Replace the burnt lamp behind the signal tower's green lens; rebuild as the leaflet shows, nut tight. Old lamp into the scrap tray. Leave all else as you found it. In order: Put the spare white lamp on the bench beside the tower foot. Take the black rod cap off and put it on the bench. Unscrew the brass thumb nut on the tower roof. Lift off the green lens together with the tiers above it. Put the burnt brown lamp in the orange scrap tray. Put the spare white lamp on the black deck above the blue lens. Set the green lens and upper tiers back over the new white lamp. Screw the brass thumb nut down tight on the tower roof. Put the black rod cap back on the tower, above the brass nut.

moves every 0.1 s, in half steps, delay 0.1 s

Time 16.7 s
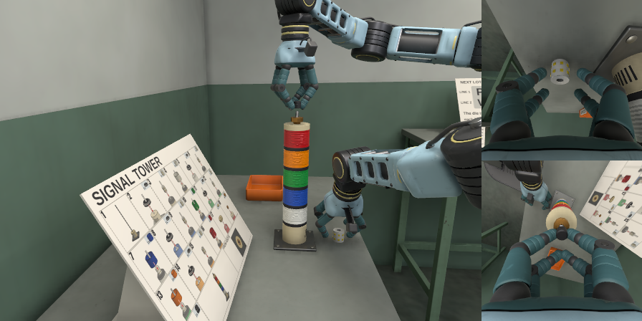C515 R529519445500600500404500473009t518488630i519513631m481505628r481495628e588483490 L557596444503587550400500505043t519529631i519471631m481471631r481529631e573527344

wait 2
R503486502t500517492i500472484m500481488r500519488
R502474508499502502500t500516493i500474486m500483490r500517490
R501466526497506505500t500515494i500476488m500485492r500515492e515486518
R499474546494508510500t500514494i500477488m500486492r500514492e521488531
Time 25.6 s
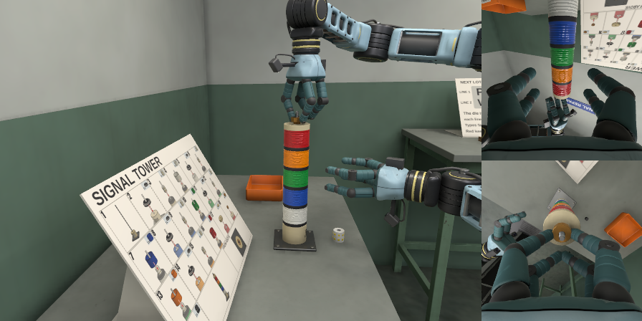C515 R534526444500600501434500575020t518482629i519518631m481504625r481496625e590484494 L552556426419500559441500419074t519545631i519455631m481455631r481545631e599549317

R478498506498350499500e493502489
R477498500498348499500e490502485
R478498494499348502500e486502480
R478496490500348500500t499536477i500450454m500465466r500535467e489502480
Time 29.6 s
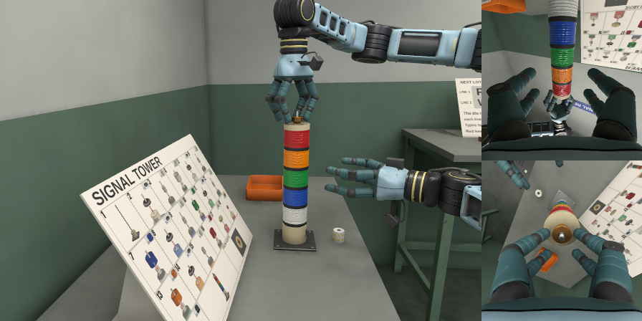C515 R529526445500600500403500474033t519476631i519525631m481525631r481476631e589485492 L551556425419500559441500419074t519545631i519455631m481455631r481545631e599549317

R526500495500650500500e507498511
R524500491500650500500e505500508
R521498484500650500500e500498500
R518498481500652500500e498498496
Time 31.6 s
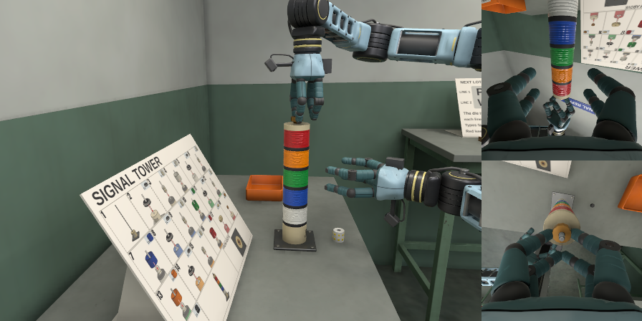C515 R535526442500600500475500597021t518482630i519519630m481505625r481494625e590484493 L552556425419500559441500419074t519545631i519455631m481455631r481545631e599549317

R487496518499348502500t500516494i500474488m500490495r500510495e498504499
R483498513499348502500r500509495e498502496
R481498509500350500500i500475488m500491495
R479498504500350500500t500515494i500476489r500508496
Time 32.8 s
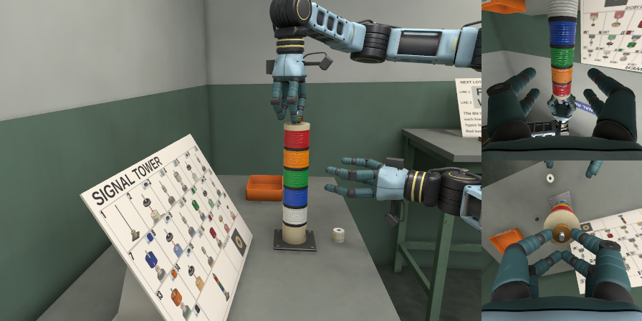C515 R525526442500600500480500402022t518481630i519519630m481506626r481494626e586485486 L551556426419500559441500419074t519545631i519455631m481455631r481545631e599549317

R510496476500348500500i499479491
R516496477500348500500t500514495i499478491r500507497
R518498481500348500500i499478491
R524498484500348500500i499478491e502502504
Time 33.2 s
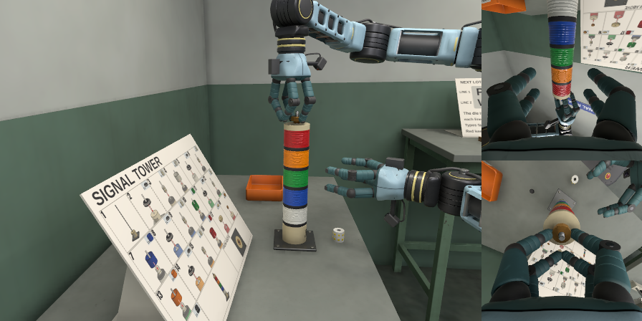C515 R526526438500600500564500423022t518481630i519519630m481506626r481494626e585485485 L551556425419500559441500419074t519545631i519455631m481455631r481545631e599549317

R527498490500348500500i499478491e503496506
R526498495500350500500i499478491
R528498500500350500500i499479491r500506497
R526496506500356500500t500513495i499479491
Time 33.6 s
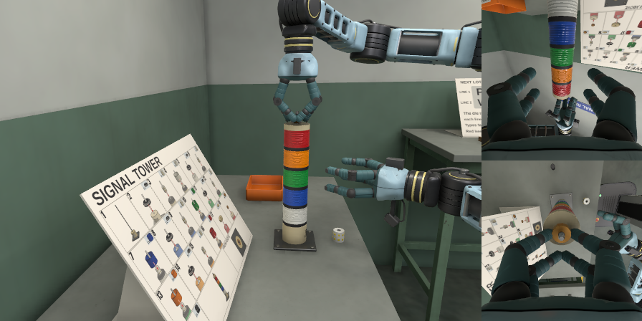C515 R530526436500600500600500502022t518481630i519519630m481506626r481494626e586486487 L551556425419500559441500419074t519545631i519455631m481455631r481545631e599549317

R521498508500384500500i498479491
R513498505500424500500t500510497i499484494m500495498r500504498
R506498501500472500500t500504499i500494498m500498499r500502499
R501498498500516500500t500499500i500501500m500501500r500499500e499492497
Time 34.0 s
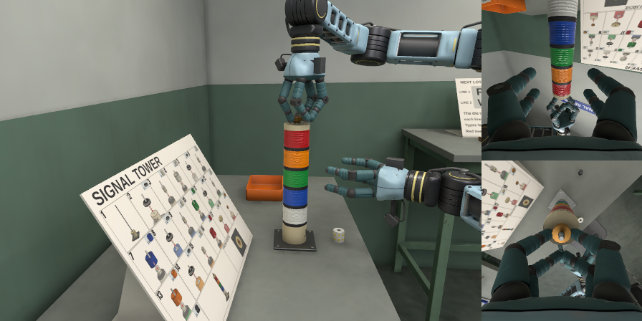C515 R533526437500600500579500561022t518481630i519519630m481506626r481494626e587487489 L551556425419500559441500419074t519545631i519455631m481455631r481545631e599549317

R491498495500568500500t500497500i500503500m500503500r500497500
R485498494500610500500t500496500i500504500m500504500r500496500
R481498493500638500500
R479498497500648500500t500499500m500508502r500492502
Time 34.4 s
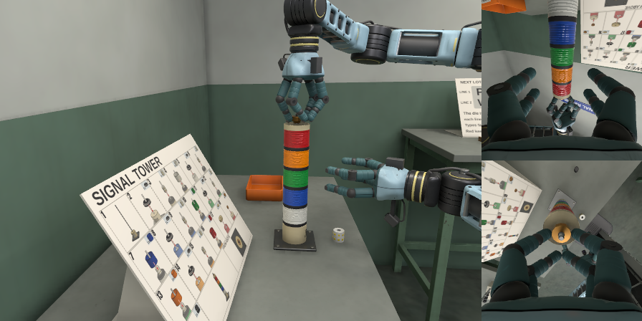C515 R531526436500600500597500525029t518477631i519522631m481509626r481491626e586486487 L552556425419500559441500419074t519545631i519455631m481455631r481545631e599549317

R479500504500652500500m500510503r500490503e491492483
R481500509500652500500t500499500m500511503r500489503
R485498514500652500500m500509503r500491503
R488498516500652500500m500506502r500494502
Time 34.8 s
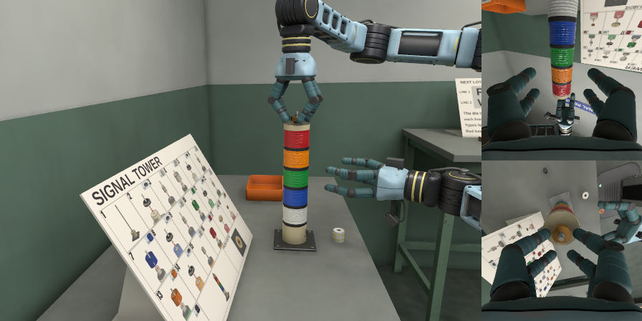C515 R527526437500600500580500440032t518476631i519524631m481519629r481481629e585485485 L551556425419500559441500419074t519545631i519455631m481455631r481545631e599549317

R491498520500652500500
R496500523500650500500m500502501r500498501e501494505
R500498523502650501500
R507498523502652501500
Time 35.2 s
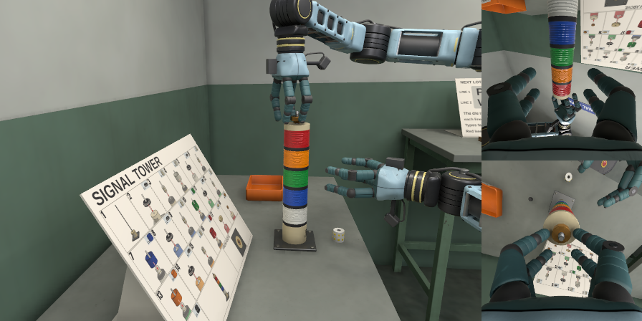C515 R526526441500600500503500400032t518475631i519524631m481523631r481476631e586485486 L551556425419500559441500419074t519545631i519455631m481455631r481545631e599549317

R513498521500652500500m500501500
R517500519500652500500
R519500516500650500500e510498518
R523498511500652500500e510494518
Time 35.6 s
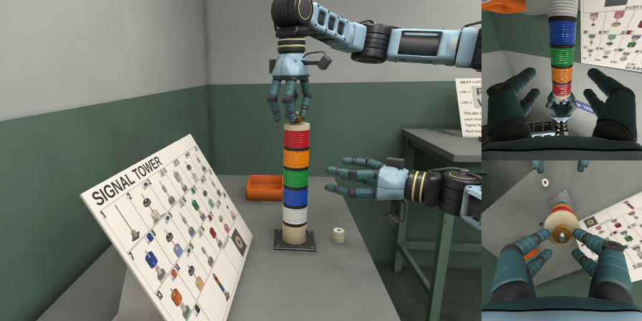C515 R527526444500600500424500435032t518475631i519524631m481524631r481476631e588485490 L552556425419500559441500419074t519545631i519455631m481455631r481545631e599549317

R525498505500652500500e514492520
R528498500500652500500
R526500495500650500500
R525500489500650500500
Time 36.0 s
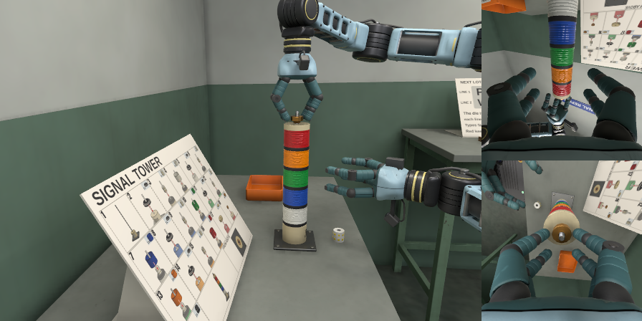C515 R531526445500600500402500519032t518475631i519524631m481525631r481476631e590484493 L551556425419500559441500419074t519545631i519455631m481455631r481545631e599549317

R521498484500652500500
R518498481500652500500e502498501
R513498478500652500500e497492494
R510498476500652500500t500504500i500496500m500495500r500505500e494490490
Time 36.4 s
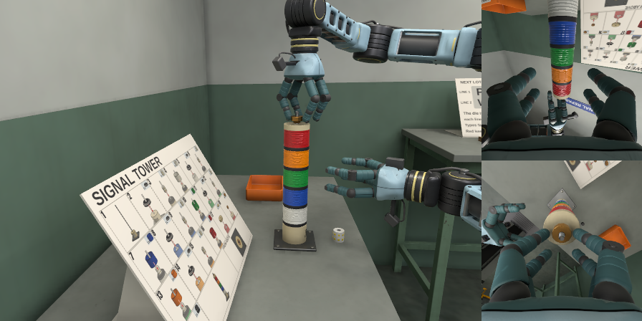C515 R534526443500600500453500588032t518475631i519524631m481525631r481476631e590484493 L551556426419500559441500419074t519545631i519455631m481455631r481545631e599549317

R503500476500652500500e492494486
R500498477500642500500t500504500m500495500r500505500e492496486
R498498483500602500500t500504500i500496500m500496500r500503500e492496486
Rt500515495i500477491m500477490r500523490
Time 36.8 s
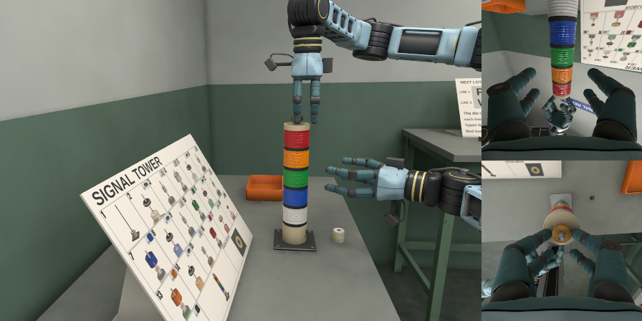C515 R535526439500600500537500593026t518479631i519521631m481520631r481480631e589483491 L551556425419500559441500419074t519545631i519455631m481455631r481545631e599549317

Rt500529484i500457472m500458471r500542471
Rt500535478i500451460m500455462r500545461
Rt500529483i500456468m500471477r500529477
R503498502499492502500t500523489i500462477m500478486r500522485
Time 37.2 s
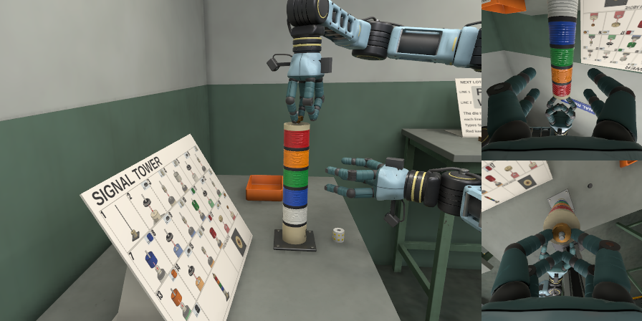C515 R534526438501600500550500587020t518482629i519519630m481505625r481496625e588483491 L551556425419500559441500419074t519545631i519455631m481455631r481545631e599549317

R505498508499452502500t500520491i500466481m500482489r500518489
R507498516499404502500t500519492i500468483m500484491r500517490
R506498522500366500500t500518492i500469484m500485491r500516491
R500498523500352500500i500470484r500515491e507502511
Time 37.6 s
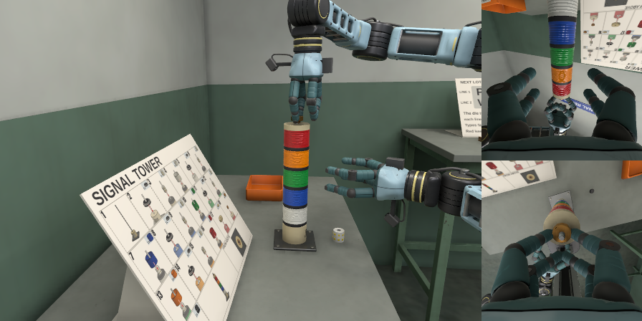C515 R535526440500600500519500598021t518482630i519519630m481505626r481495626e589484492 L552556425419500559441500419074t519545631i519455631m481455631r481545631e599549317

R496498523500348500500t500517493i500471485m500486492r500515492
R491498520500348500500r500514492
R485498517500348500500r500515492
R483498513500348500500r500515491e498504496
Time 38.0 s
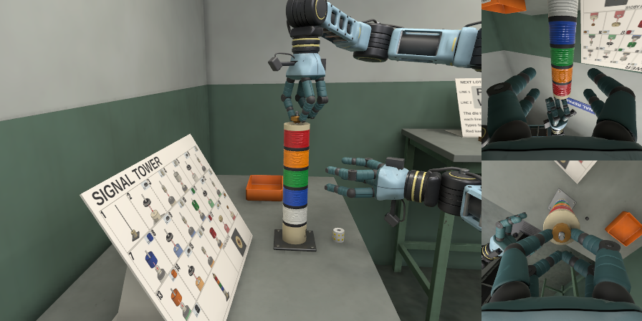C515 R534526444500600500435500576021t518481630i519519630m481505626r481495626e590485493 L552556426419500559441500419074t519545631i519455631m481455631r481545631e599549317

R480498507499348502500e495500492
R480498502499348502500e493498489
R479498497500350500500e490500482
R479496492500348500500e487502479
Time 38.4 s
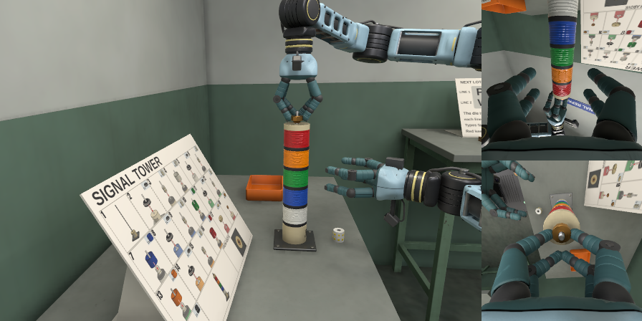C515 R530526446500600500400500497021t518481630i519519630m481505626r481495626e589485492 L551556426419500559441500419074t519545631i519455631m481455631r481545631e599548317

R482496487500348500500e485500475
R485498482500348500500e488500477
R490498478502348501500e488500477
R494496475501348503500e486496476
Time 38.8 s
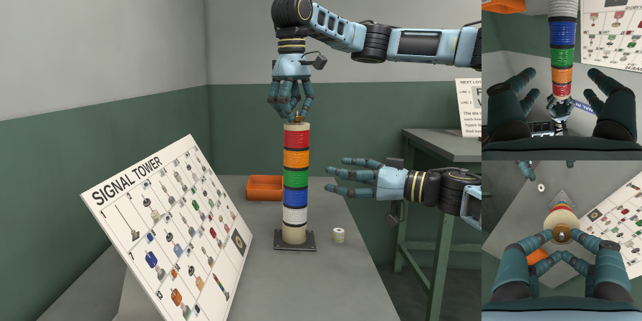C515 R526526444501600500440500420021t518481630i519519630m481505626r481495626e587485488 L551556426419500559441500419074t519545631i519455631m481455631r481545631e599548317

R499496474499348502500
R505496475500348500500
R510498476500348500500
R516498477500348500500e497502494
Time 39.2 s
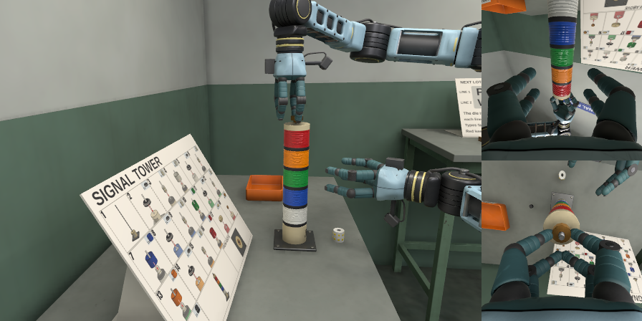C515 R525526440500600500524500403021t518481630i519519630m481505626r481495626e585485485 L551556425419500559441500419074t519545631i519455631m481455631r481545631e599549317

R520498482500348500500e498496496
R523498485500350500500
R527498490500350500500i499470484m500485491
R526496495500350500500
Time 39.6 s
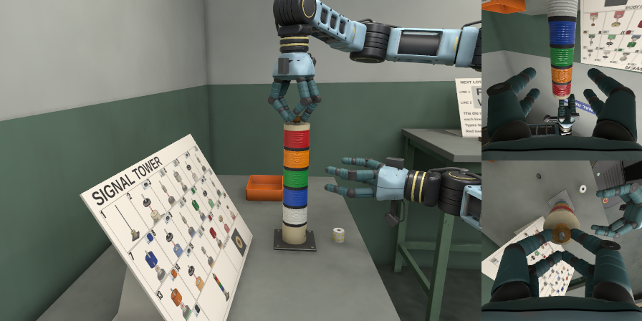C515 R528526436500600500591500458021t518481630i519518630m481505626r481495626e585485486 L551556425419500559441500419074t519545631i519455631m481455631r481545631e599549317

R528498500500348500500
R525498505500354500500t501519492i499470484r500516490e510504518
R521498508500384500500e506500513
R513498505500424500500t500514495i499476489m500488494r500512493e507498511
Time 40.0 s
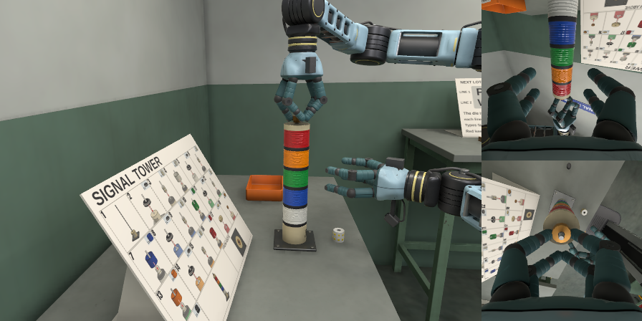C515 R532526436500600500590500543021t519481630i519518630m481505626r481495626e587486488 L552556425419500559441500419074t519545631i519455631m481455631r481545631e599549317

R505498503500474500500t499505498i500491497m500496498r500504498
R501498498500516500500t499499500i500501500m500501500r500499500
R491498495500568500500t500497500i500503500m500503500r500497500
R485498494500610500500t500497500i500504500m500504500r500496500
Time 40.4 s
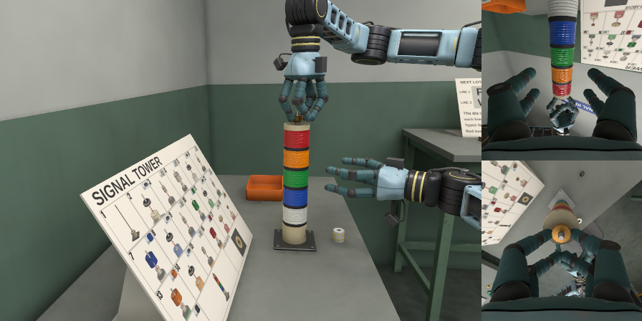C515 R533525437500600500583500556024t518479630i519520630m481507626r481493626e587486488 L552556425419500559441500419074t519545631i519455631m481455631r481545631e599549317

R480498495500638500500e489496480
R480498498500648500500m500503501r500496501e493492484
R480498502502652501500m500509503r500490503e493490484
R482498508502652501500t500499501m500511504r500488504e494494487
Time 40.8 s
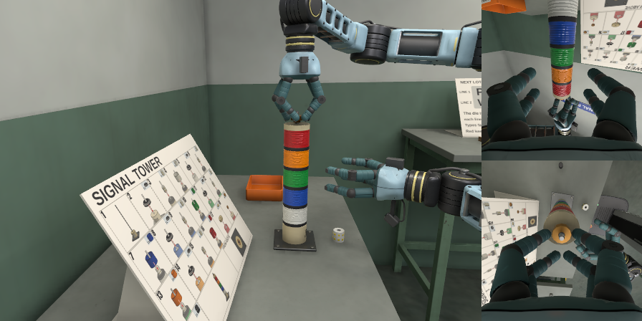C515 R529525436501600500598499481030t518477630i519523630m481511627r481489627e585485486 L551556425419500559441500419074t519545631i519455631m481455631r481545631e599549317

R483500513502652501500i500501501m500511504r500489504e499500495
R485500517500652500500m500508502r500493502e499500497
R491500520499652502500m500505501r500496501e501496503
R496498523500650500500
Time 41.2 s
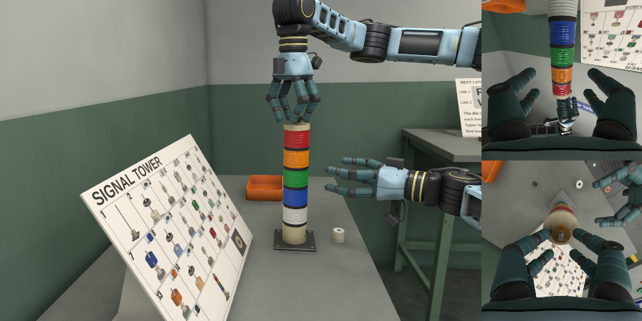C515 R526526439500600500546500411032t518476631i519524631m481522630r481478631e585485485 L551556425419500559441500419074t519545631i519455631m481455631r481545631e599549317

R502498524500650500500r500498500
R507498523500650500500
R513498521500652500500
R517498519500652500500e513496521
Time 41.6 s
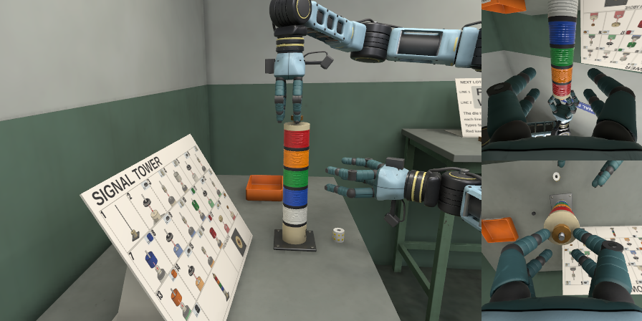C515 R526525443500600500459500409032t518476631i519524631m481524631r481476631e587485488 L551556425419500559441500419074t519545631i519455631m481455631r481545631e599549317

R520500514500652500500
R523498511500652500500
R525498505500652500500
R527498502500652500500
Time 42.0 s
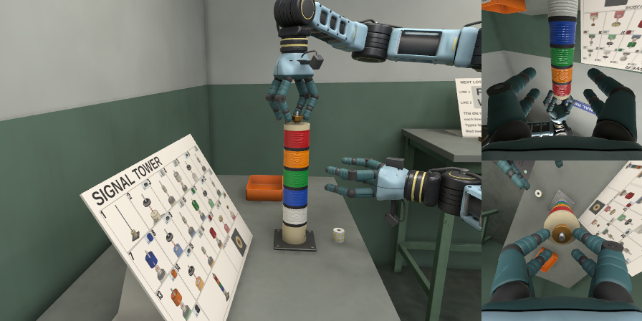C515 R529525445500600500403500475032t518476631i519524631m481524631r481476631e589485492 L551556425419500559441500419074t519545631i519455631m481455631r481545631e599549317

R525500494500650500500e509500512
R524500491500650500500e507494509
R521498484500650500500e502490501
R518498481498652499500e498492496
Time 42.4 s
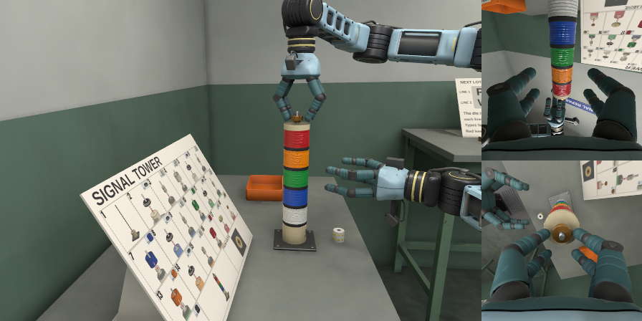C515 R533525445500600500420500559032t518476631i519524631m481524631r481476631e590484494 L551556426419500559441500419074t519545631i519455631m481455631r481545631e599549317

R513498478498652499500
R509498477500652500500t500505500i500494499m500496500r500504500
R504498474500652500500
R501500475500644500500i500495500
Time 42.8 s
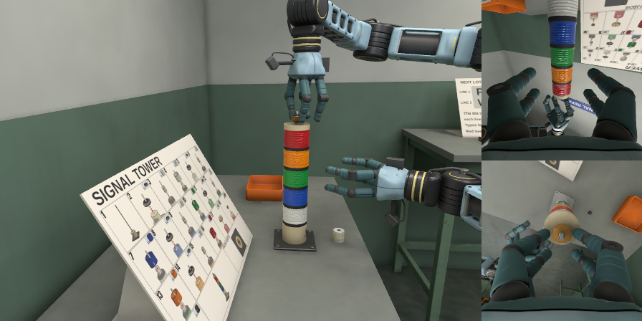C515 R535525441500600500496500600028t518478631i519522631m481522631r481477631e589484492 L551556426419500559441500419074t519545631i519455631m481455631r481545631e599549317

R498500483500602500500t500499500i500501500m500497500r500504500e492492486
R501500491500554500500t500515494i500476490m500478491r500522491e497494494
Rt500530484i500456472m500459474r500541474
Rt500537476i500449457m500454460r500546461
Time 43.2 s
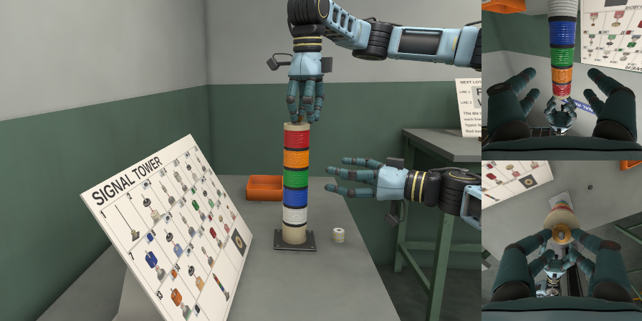C515 R534526438500600500550500587022t518481630i519519631m481510628r481490627e589483491 L551556425419500559441500419074t519545631i519455631m481455631r481545631e599549317

Rt501533480i500454464m500470475r500530476
R504496500500492500500t501529485i500457471m500475482r500525482
R505496508500450500500t501526488i500461476m500478486r500522486
R507496516500402500500t500525489i500462478m500480488r500520488
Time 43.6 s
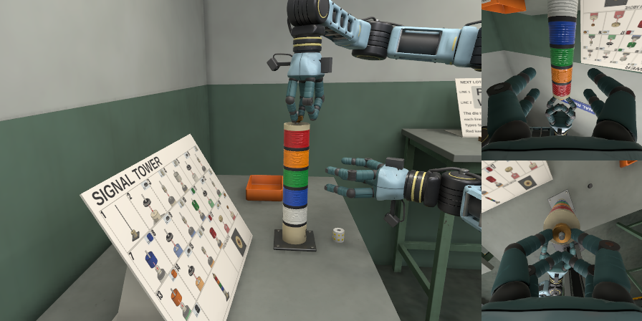C515 R534526438500600500548500588020t519482630i519518631m481505625r481495625e589483491 L551556425419500559441500419074t519545631i519455631m481455631r481545631e599549317

R506496522499366502500t499524490i500464479m500481489r500519489
R500496523499352502500t499522490i500466481m500483489r500517490e506502510
R496498523500350500500t500520492i500468484m500485492r500514492e505500508
R491498520500348500500t500518493i500472487m500489494r500511494e504500505
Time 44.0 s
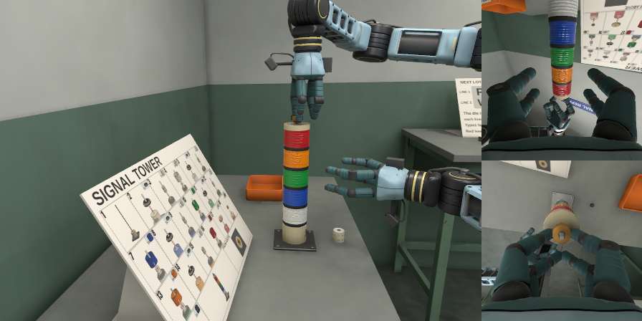C515 R535525442500600500475500597021t518482630i519519631m481505626r481495626e590484493 L551556426419500559441500419074t519545631i519455631m481455631r481545631e599549317

R487498518500348500500t500516494i500474489m500491496r500509496e500504500
R483498513500348500500t500515495i500476490m500493497r500507497e498506496
R480498507500348500500t500514496i500478491m500494498r500506498e494500490
R477498503500348500500t500513496i500479492m500495498r500504498
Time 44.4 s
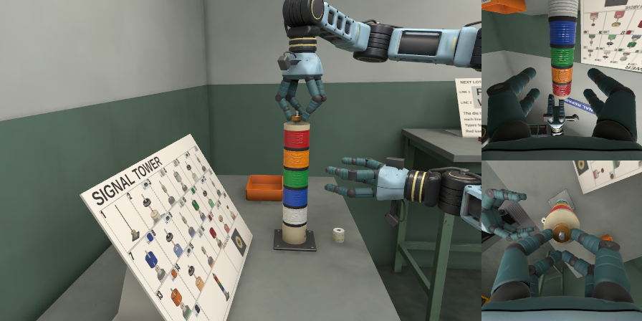C515 R532525445500600500409500541022t518481630i519519631m481506626r481494626e590484493 L551556426419500559441500419074t519545631i519455631m481455631r481545631e599548317

R479498497499348502500t500511497i500481493m500497499r500503499
R479498492499348502500t500509497i500485495m500501500r500499500
R482498487499348502500t500507498i500488496m500504501r500496501
R485498482502348501500t500505499i500491497m500506502r500494502e488496477
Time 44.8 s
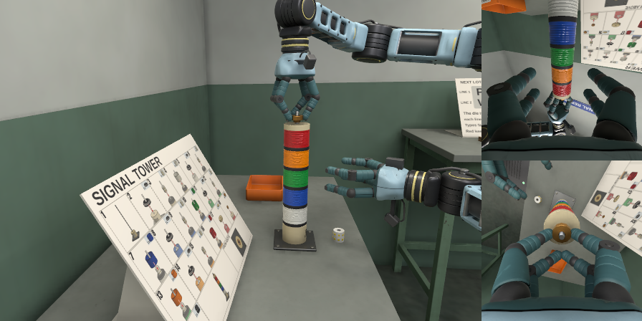C515 R528525445500600500411500454022t518481631i519519631m481507627r481493627e588485490 L551556426419500559441500419074t519545631i519455631m481455631r481545631e599549317

R490498478502348501500r500494502
R494498475502348501500t500506498i501488496m500501500r500498500
R499498474500348500500t500509497i501485495m500497499r500503499
R504498474500348500500t500510497i501483494m500494498r500506498e493498484
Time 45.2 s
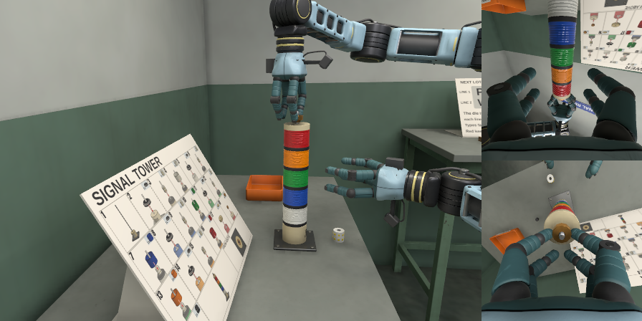C515 R525525442500600500480500402023t518481631i519520631m481511628r481488628e586485486 L551556425419500559441500419074t519545631i519455631m481455631r481545631e599549317

R510498476500348500500t500512496i501481493m500492497r500508497
R516498477500348500500i501481493m500494498
R520498482500348500500t500510497i501484494m500499499r500501499
R523498485500350500500t500507498i501488496m500503501r500497501
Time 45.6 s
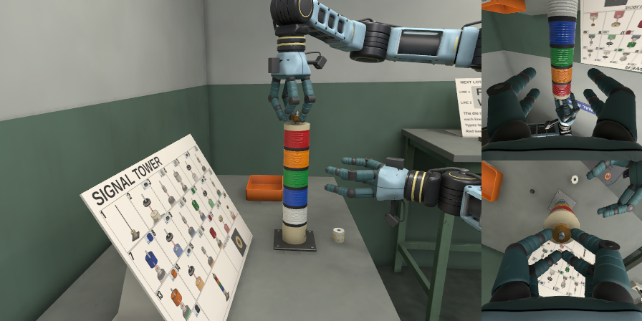C515 R526525438500600500564500423022t518481631i519519631m481506627r481493627e585485485 L551556425419500559441500419074t519545631i519455631m481455631r481545631e599549317

R525498489500350500500t500506499i501491497m500506502r500495502e503500506
R526498495500350500500t500505499i501492498m500506503r500494503e508502514
R528498500500348500500m500504502r500496502e506500513
R525500505498354499500i501491497e509504517
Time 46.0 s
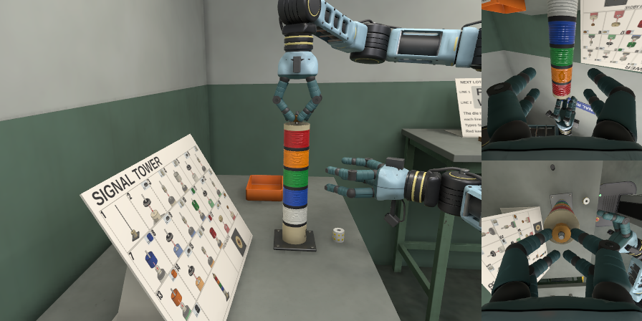C515 R530525436500600500600500501023t518480631i519520631m481511629r481488629e586485487 L552556425419500559441500419074t519545631i519455631m481455631r481545631e599549317

R519500507500384500500i501492497m500501500r500499500
R513498505500424500500t500504499i501494498m500501500r500499500
R506500501500474500500t500501500i500498500
R501500498501514498500t500499500i500501500
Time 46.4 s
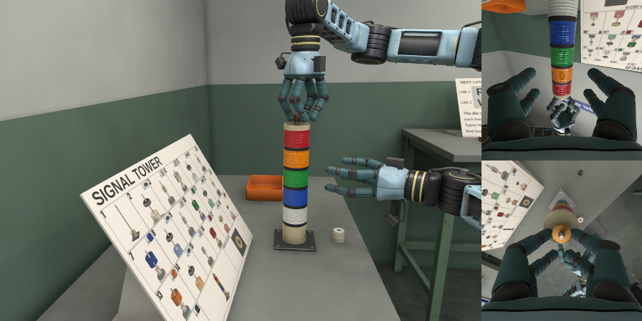C515 R533525437499600500579500561023t518480631i519520631m481512629r481487629e587486489 L552556425419500559441500419074t519545631i519455631m481455631r481545631e599548317

R494500494501564498500t500497500i500503500m500503500r500497500
R488500493500602500500t500495500i500505500m500505500r500495500
R482498494500628500500t500495500i500505500m500509501r500492501e493496484
R480498498500636500500t500498499i500502499m500509501r500492501e493494484
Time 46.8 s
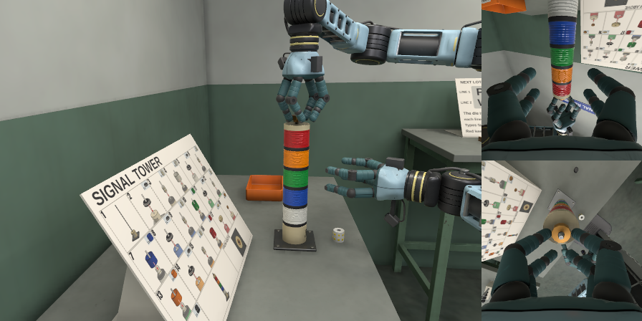C515 R531525436500600500596500527031t519476632i519523631m481516629r481483629e586486487 L551556425419500559441500419074t519545631i519455631m481455631r481545631e599549317

R480498502500640500500m500507501r500494501e493490484
R483498506500640500500t500501500r500496501
R482498510502640501500
R485498514502638501500i500500501
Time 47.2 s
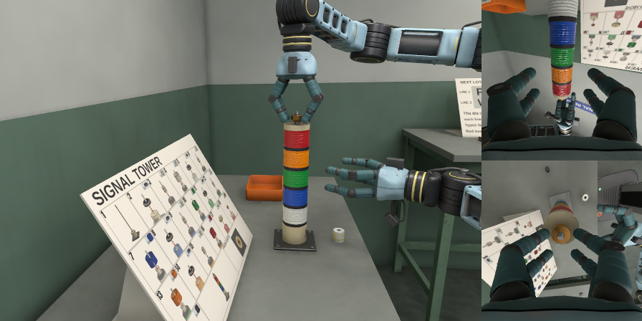C515 R528525437501600500585499448033t519475631i519524631m481523630r481477630e585485485 L551556425419500559441500419074t519545631i519455631m481455631r481545631e599549317

R490498517502638501500
R493500519499638502500e501500505
R498498522499640502500e506496513
R503498523500640500500e508496514
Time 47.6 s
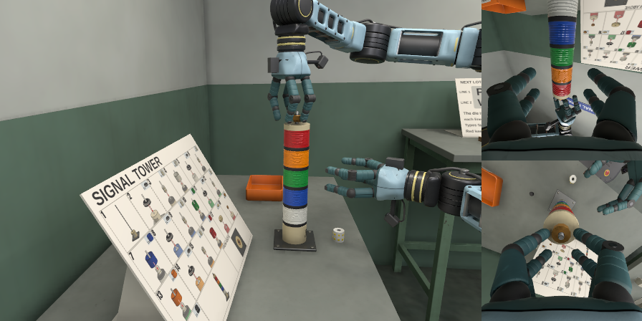C515 R526525440500600500520500402033t519475631i519525631m481524631r481476631e585485486 L551556425419500559441500419074t519545631i519455631m481455631r481545631e599549317

R508498521500638500500e506496513
R509500519500638500500e508498514
R514500515500638500500
R518498513500640500500t500506500i500494500m500496501r500504501
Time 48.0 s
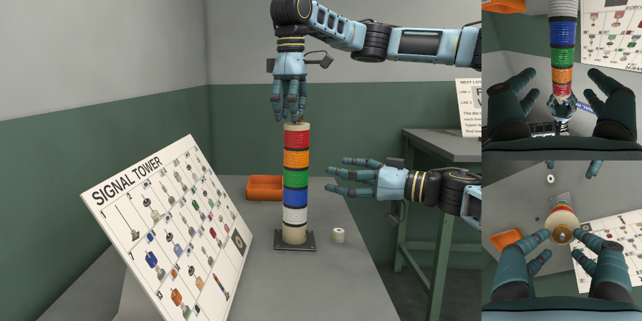C515 R526525443500600500442500419033t519475631i519525632m481524631r481476631e587484489 L552556425419500559441500419074t519545631i519455631m481455631r481545631e599549317

R522498510500640500500
R521498508500632500500m500496500r500505500
R516500505500592500500t500507498i500490497m500491497r500510497e507498511
R511500502500548500500t500519492i500470486m500473487r500528487
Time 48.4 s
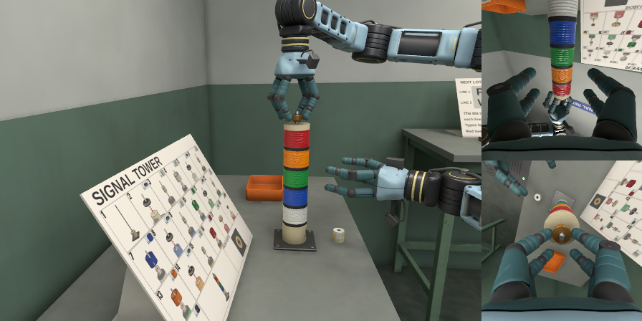C515 R529525445500600500401500485025t518480632i519521632m481520631r481480631e589485492 L552556425419500559441500419074t519545631i519455631m481455631r481545631e599549317

R504498500500516500500t500527486i500459475m500463478r500537477
R503498499t500521490i500467482m500477487r500522487
Rt500514494i500476489m500493497r500506497
R501498498500492500500t500508497i500486494m500502501r500497501 L500500500
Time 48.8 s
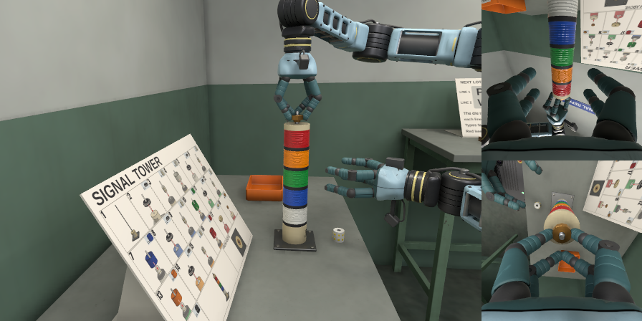C515 R530525445500600500400500498021t518482630i519519631m481505625r481495625e589484492 L551556425419500559441500419074t519545631i519455631m481455631r481545631e599549317

R495498497500454500500t500503499i500493497m500508503r500492503 L487500511
R489498496500412500500i500494498m500509503r500491503 L471498522
R483498493500380500500t500504499i500492497m500506502r500495502 L451498536e471494538
R484498488500366500500t500507498i500487496m500498500r500502500 L437498544
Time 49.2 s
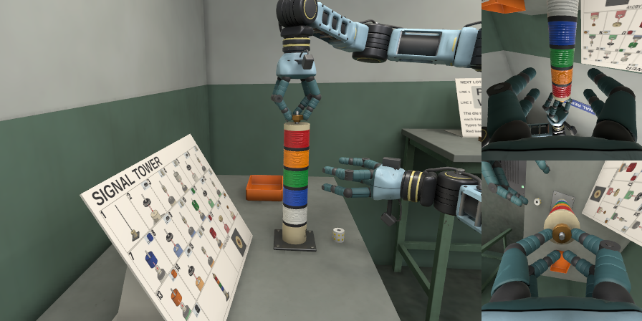C515 R529525445500600500405500468023t518481631i519520631m481512628r481488628e588485490 L548556428419499559441500419074t519545631i519455631m481455631r481545631e597549321

R486498485500364500500t500510497i500484494m500493498r500507497e489498480 L429498549
R491498481500362500500t500511496i500482493m500491496r500509496e491498481 L429498549
R494498478500362500500t500513495i500480492m500491496r500509496e491498481 L440498543
R497498477500362500500t500514494i500478490m500492496r500508496e492496482 L453498533t500493500i500506500m500506500r500494500
